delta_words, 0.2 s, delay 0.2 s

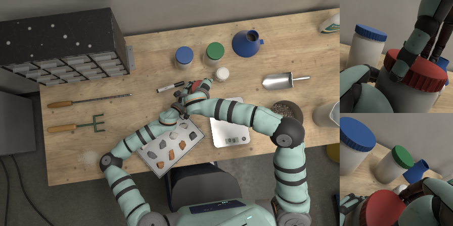R 144 936 194, 1 100 0, 58 -1 82, 68, tips 23 -3 105, 14 79 105, 1 77 105. L 144 1000 193, 90 39 20, 22 1 -98, 72, tips 15 -3 105, 16 -89 104, 3 -85 105. Camera 1047, 1 99 10, 100 -1 0

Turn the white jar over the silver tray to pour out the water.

R left 2 down 3 away 1 tipnear 1 ccw 37 close 13t483533499i503472498m503491499 L right 2 near 1 cw 1 close 14t498460491i502521505m500517500
